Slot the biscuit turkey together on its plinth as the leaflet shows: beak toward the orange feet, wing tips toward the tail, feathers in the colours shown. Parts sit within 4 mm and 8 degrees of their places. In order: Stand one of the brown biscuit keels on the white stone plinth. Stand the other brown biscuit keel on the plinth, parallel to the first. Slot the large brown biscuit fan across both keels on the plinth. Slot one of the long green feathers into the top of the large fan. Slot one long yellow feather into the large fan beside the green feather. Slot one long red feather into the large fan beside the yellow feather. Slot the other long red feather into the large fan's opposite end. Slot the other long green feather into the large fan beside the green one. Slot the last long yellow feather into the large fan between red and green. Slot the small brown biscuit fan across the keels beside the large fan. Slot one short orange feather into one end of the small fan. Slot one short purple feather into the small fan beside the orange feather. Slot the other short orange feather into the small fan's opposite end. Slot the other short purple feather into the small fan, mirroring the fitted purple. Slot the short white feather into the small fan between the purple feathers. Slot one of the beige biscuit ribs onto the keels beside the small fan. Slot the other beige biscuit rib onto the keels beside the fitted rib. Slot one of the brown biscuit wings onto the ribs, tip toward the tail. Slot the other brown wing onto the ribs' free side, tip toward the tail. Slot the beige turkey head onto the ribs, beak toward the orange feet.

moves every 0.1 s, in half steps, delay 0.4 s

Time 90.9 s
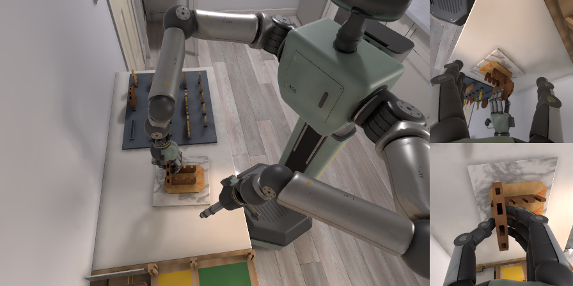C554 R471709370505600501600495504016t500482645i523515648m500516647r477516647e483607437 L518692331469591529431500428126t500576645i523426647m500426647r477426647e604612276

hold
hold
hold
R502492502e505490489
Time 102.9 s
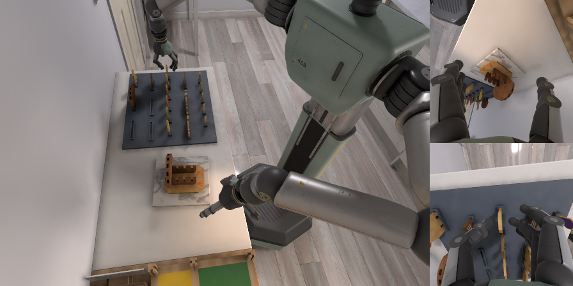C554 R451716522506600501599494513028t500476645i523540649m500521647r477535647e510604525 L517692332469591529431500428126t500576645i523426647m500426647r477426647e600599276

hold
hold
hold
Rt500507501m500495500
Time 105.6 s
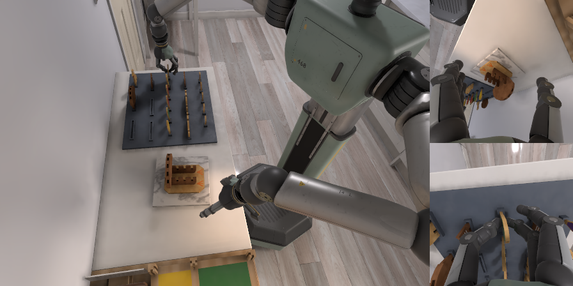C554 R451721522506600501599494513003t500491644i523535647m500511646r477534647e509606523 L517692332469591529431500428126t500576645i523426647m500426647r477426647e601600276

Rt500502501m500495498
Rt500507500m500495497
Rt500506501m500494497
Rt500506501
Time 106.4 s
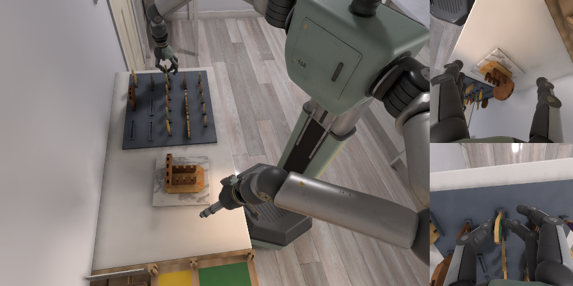C554 R451721522506600501599494513002t500486646i523535647m500505644r477534647e509606523 L517692332469591529431500428126t500576645i523426647m500426647r477426647e601600276

hold
hold
hold
R504478498
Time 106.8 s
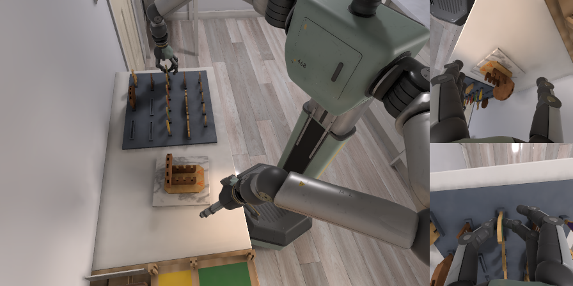C554 R451721522506600501599494513001t500489645i523535647m500507644r477534647e509606523 L517692332469591529431500428126t500576645i523426647m500426647r477426647e601600276

R504456498
R503432494500502500500
R505416489498502500500
R506410483
R507416475498500500500
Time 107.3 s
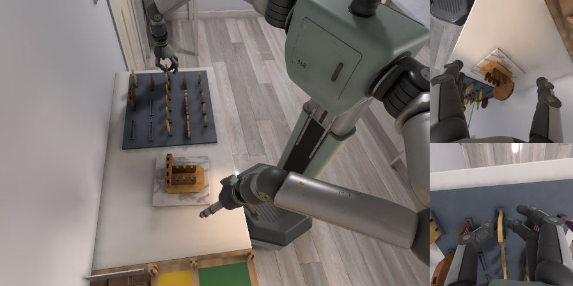C554 R451718521506600501599494513001t500489645i523535647m500507644r477534647e509605524 L517692332469591529431500428126t500576645i523426647m500426647r477426647e601600276

R507434455496502500500
R509456435
R511474418496502498500
R512480410
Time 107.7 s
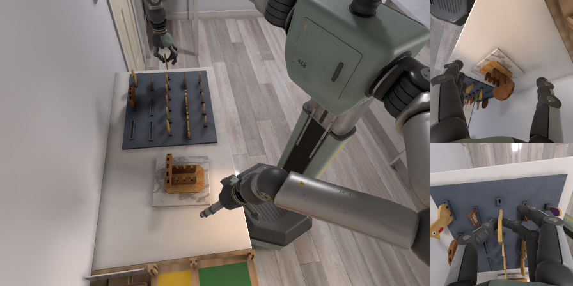C554 R452701519505600500599495512001t500489645i523535647m500507644r477534647e516604529 L518692332469591529431500428126t500576645i523426647m500426647r477426647e601600276

R514484408496502500500
R514484410494502501500
R514484410494502501500
R514484410494500501500
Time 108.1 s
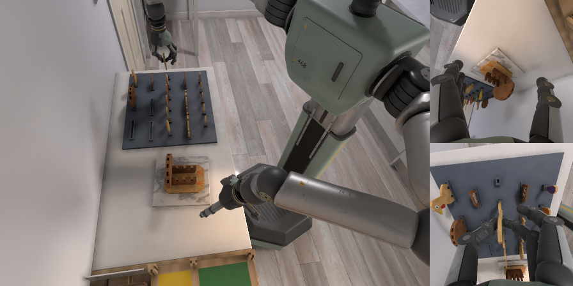C554 R453692504505600497599495510001t500489645i523535647m500507644r477534647e517604529 L517692332469591529431500428126t500576645i523426647m500426647r477426647e601600276

R516486410494500501500
R514486412494502501500
R514486412
R516484412496502500500
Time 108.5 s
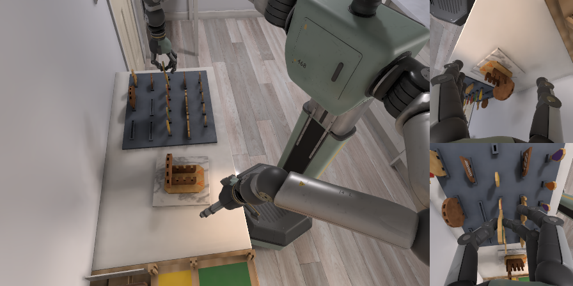C554 R455689484504600494600497509001t500489645i523535647m500507644r477534647e513602527 L517692332469591529431500428126t500576645i523426647m500426647r477426647e600600276

R516482412494502503500
R517484414
R515486414494500501500e465484458
R512486410494502501500
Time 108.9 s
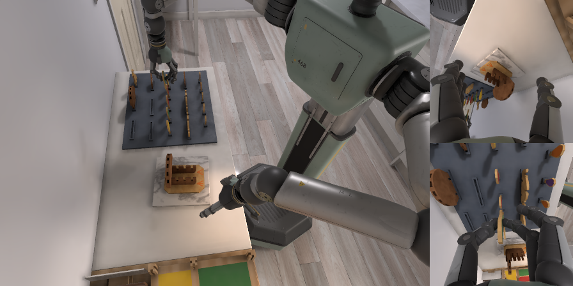C554 R458687465503600491600497509001t500489645i523535647m500507644r477534647e507601522 L517692332469591529431500428126t500576645i523426647m500426647r477426647e600600276

R512484408494502501500
R512484408
R514484408496502500500
R516482408494502501500
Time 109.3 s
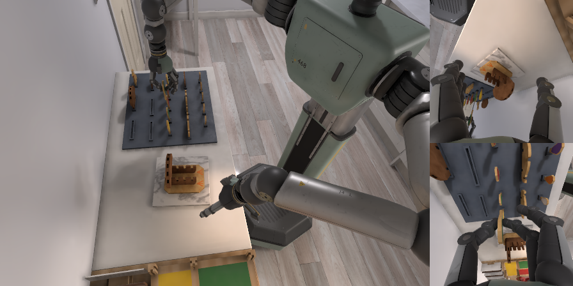C554 R460684446502599487600499508001t500489645i523535647m500507644r477534647e500599515 L517692332469591529431500428126t500576645i523426647m500426647r477426647e600599276

R516486410
R517490414496500502500e469488435
R517494414496502502500
R518498411496502500500
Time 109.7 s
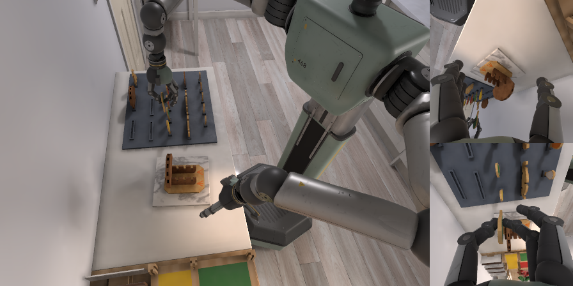C554 R462681425502599485600499506001t500489645i523535647m500507644r477534647e492596503 L517692332469591529431500428126t500576645i523426647m500426647r477426647e600599276

R518500411496500500500
R517500414496500500500
R515498414496502500500
R515500414e485496421
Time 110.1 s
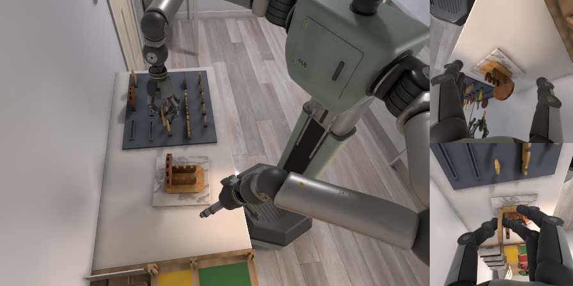C554 R465679406501598482600500505001t500489645i523535647m500507644r477534647e485594490 L518692332469591529431500428126t500576645i523426647m500426647r477426647e600599276

R513510434498500502500
R509520455498500502500
R506524477
R505524491
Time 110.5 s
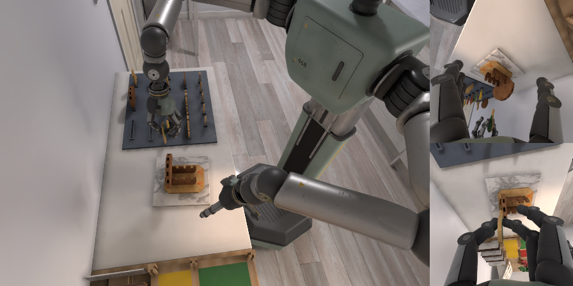C554 R468680387501598480600500504001t500489645i523535647m500507644r477534647e480595474 L518692332469591529431500428126t500576645i523426647m500426647r477426647e600599276

R504514500
hold
hold
hold
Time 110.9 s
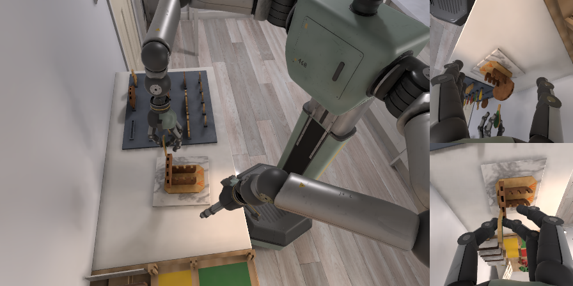C554 R469684378500598479600501504001t500489645i523535647m500507644r477534647e479596464 L518692331469591529431500428126t500576645i523426647m500426647r477426647e600599276

hold
hold
R500500502
hold
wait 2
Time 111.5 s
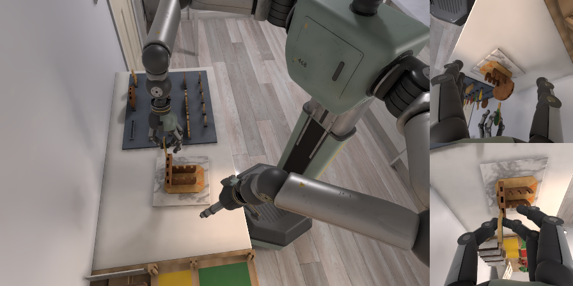C554 R469686377500598479600501504001t500489645i523535647m500507644r477534647e479597464 L518692331469591529431500428126t500576645i523426647m500426647r477426647e600599276

hold
hold
R502498502
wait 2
R508496499
R511496495500498500500
R510500495
R506502497
R502504500
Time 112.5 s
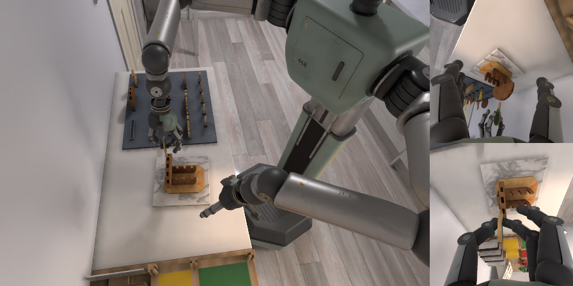C554 R469686378500598479600501504001t500489645i523535647m500507644r477534647e479597464 L518692332469591529431500428126t500576645i523426647m500426647r477426647e600599276

hold
R502502502
hold
R502500500
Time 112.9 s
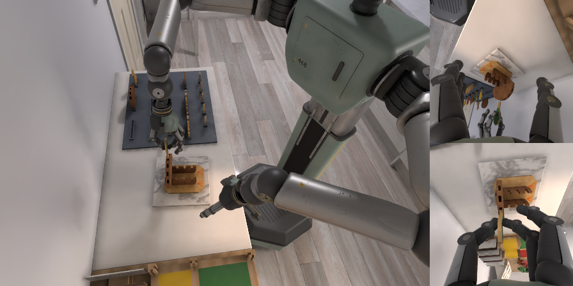C554 R471686376500598479600501505001t500489645i523535647m500507644r477534647e479597463 L518692331469591529431500428126t500576645i523426647m500426647r477426647e600599276

hold
hold
hold
hold
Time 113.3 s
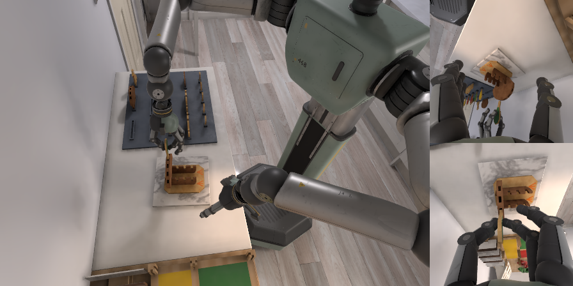C554 R471687376500598479600501505001t500489645i523535647m500507644r477534647e479598463 L518692332469591529431500428126t500576645i523426647m500426647r477426647e600599276

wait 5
R502500502
hold
R500500502
R500500500
R502500500
R504500502
R504500502
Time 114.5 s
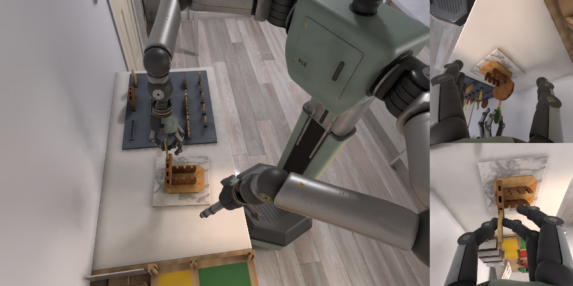C554 R471687376500598479600501505001t500489645i523535647m500507644r477534647e479598462 L518692332469591529431500428126t500576645i523426647m500426647r477426647e600599276

R502502502
R502504500
R502506500
R502508500
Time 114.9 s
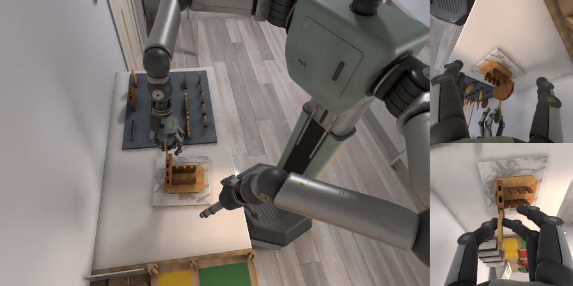C554 R470687376500598479600501505001t500489645i523535647m500507644r477534647e479598462 L518692332469591529431500428126t500576645i523426647m500426647r477426647e600599276

R502508498
R502506498
R502506500
R502508502
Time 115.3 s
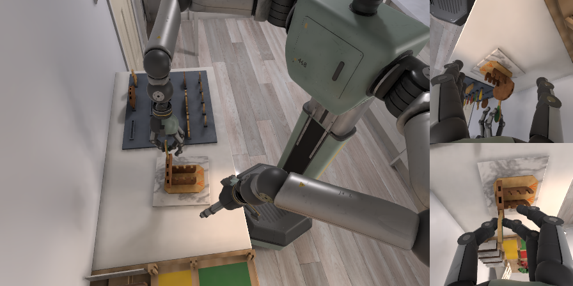C554 R471689376500598479600501505001t500489645i523535647m500507644r477534647e479599462 L518692332469591529431500428126t500576645i523426647m500426647r477426647e600599276

R502506500
R502506500
R502504500
R502504502
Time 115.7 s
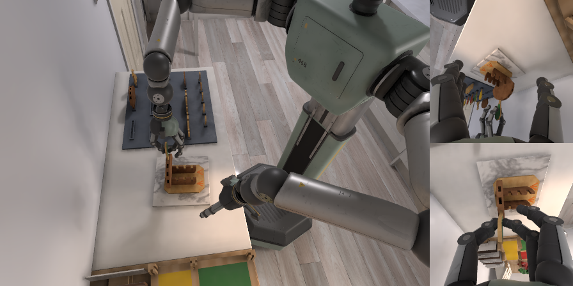C554 R470691376500598479600501505001t500489645i523535647m500507644r477534647e479600461 L518692332469591529431500428126t500576645i523426647m500426647r477426647e600599276

R502504502
R502504500
R502504500
R502504500
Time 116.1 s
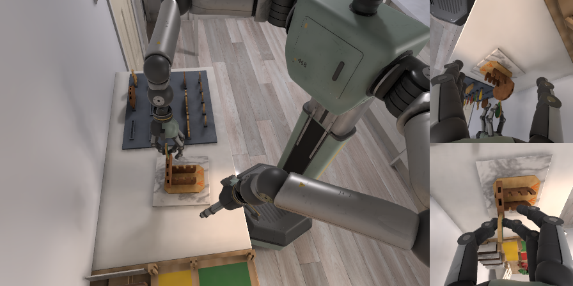C554 R470692375500598479600501505001t500489645i523535647m500507644r477534647e479601461 L518692332469591529431500428126t500576645i523426647m500426647r477426647e600599276

hold
hold
Rt500494499m500504500
Rt500495498
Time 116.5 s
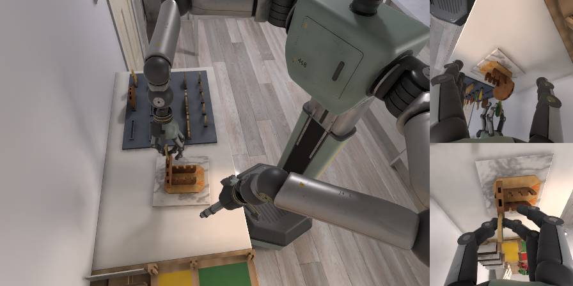C554 R470693375500598479600501505001t500489645i523535647m500507644r477534647e479601460 L518692332469591529431500428126t500576645i523426647m500426647r477426647e600599276

Rt500495498m500504499
R502500500t500494499m500504499
Rt500490501m500507501
Rt500492502m500509503
hold
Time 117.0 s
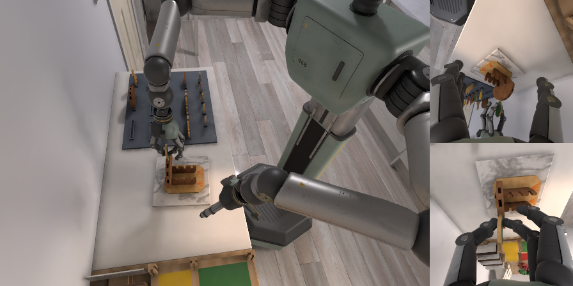C554 R470694375500598479600501505006t500486644i523535647m500509644r477534647e479601460 L518692332469591529431500428126t500576645i523426647m500426647r477426647e600599276

R502498502m500505502
hold
hold
R503480506
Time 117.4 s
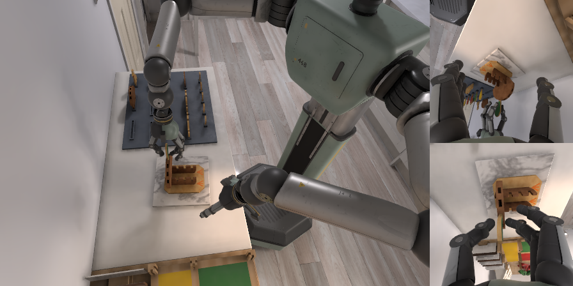C554 R470694375500598479600501505021t500478644i523535647m500516644r477534647e479602460 L518692332469591529431500428126t500576645i523426647m500426647r477426647e600599276

R503458512
R502436520e502464518
R501426528
R493432545504498500500
